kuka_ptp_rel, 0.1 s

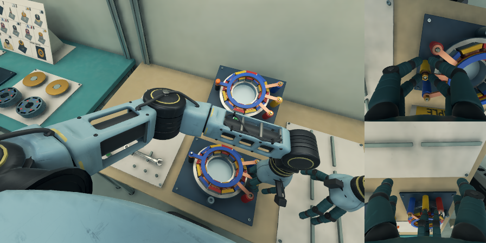R joints 81 86 -106 123 -92 60 36, 351 -291 987, 0 26 -97, -100 1 0, 112, tips 19 -66 132, 19 66 131, -19 66 131, -19 -66 131. L joints 66 -12 -93 74 72 -85 6, 334 -155 971, -9 -2 -100, -16 99 0, 9, tips 19 12 131, 19 -12 131, -19 -13 131, -19 13 131. Torso joints 843. Base. Camera 119 24 1530, 51 21 -83, 38 -93 0

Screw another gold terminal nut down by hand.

L: PTP_REL {A1 0.29, A2 -0.01, A3 -0.32, A4 0.01, A5 0.36, A6 -0.14, A7 -4.56}
L: GRIP(9.0)
